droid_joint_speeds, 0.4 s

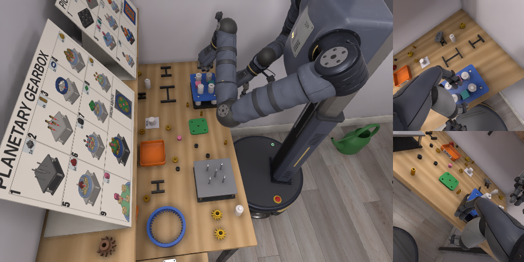R joints -9 26 -56 135 -17 -80 39, 271 -40 872, 0 0 -100, 94 35 0, 40, tips 15 19 124, 24 74 125, 6 74 125, -10 40 66, -22 40 59. L joints 47 3 -68 106 32 -107 94, 394 -109 979, -31 -25 -92, -92 -15 35, 39, tips 15 -20 124, 24 -74 126, 6 -74 126, -10 -40 66, -21 -39 59. Torso joints 789. Base. Camera 399 740 1710, 3 -56 -83, -99 -10 3

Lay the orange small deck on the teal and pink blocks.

[0.00, 0.00, 0.00, -0.02, 0.00, 0.02, 0.01, 0.58, 0.000, 0.000, 0.000, 0.000, 0.000, 0.000, 0.000, 0.000, 0.000, 0.000, 0.000, 0.000, 0.000, 0.000, 0.000, -0.71, 0.14, 0.83, 0.33, -0.46, 0.24, -1.31, 0.59, 0.000, 0.000, 0.000, 0.000, 0.000, 0.000, 0.000, 0.000, 0.000, 0.000, 0.000, 0.000, 0.000, 0.000, 0.000, 0.006, 0.000, 0.000, 0.000]
